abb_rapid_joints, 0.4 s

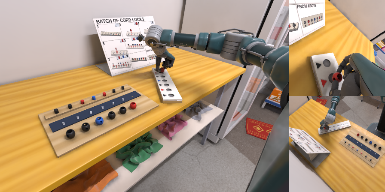R joints 85 49 -86 76 -127 105 -68, 610 -391 32, 0 0 -100, 1 -100 0, 10, tips 18 29 107, 18 64 108, 6 44 65, -10 42 57, -22 41 53. Torso joints 529. Base. Camera 138 249 367, 57 -62 -53, -71 -70 4
MoveAbsJ [85.2,49.1,-85.7,75.9,-127.3,105.4,-68.4], vmax, fine, tool0;
g_MoveTo 10.3;
Set_thumb [17.9,28.7,106.6];
Set_index [17.7,63.8,108.1];
Set_middle [6.4,44.2,64.9];
Set_ring [-10.0,42.3,57.3];
Set_little [-21.6,40.8,52.5];
Set_torso [529.4];
Set_base [0.0,0.0,0.0];

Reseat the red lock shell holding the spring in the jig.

MoveAbsJ [84.7,49.6,-85.2,76.3,-127.2,104.2,-67.7], vmax, fine, tool0;
g_MoveTo 0.0;
Set_thumb [18.1,30.8,105.2];
Set_index [18.0,58.8,105.8];
Set_middle [6.4,44.2,64.8];
Set_ring [-10.3,41.7,57.4];
Set_little [-21.1,40.3,53.2];
Set_base [0.1,0.0,0.0];
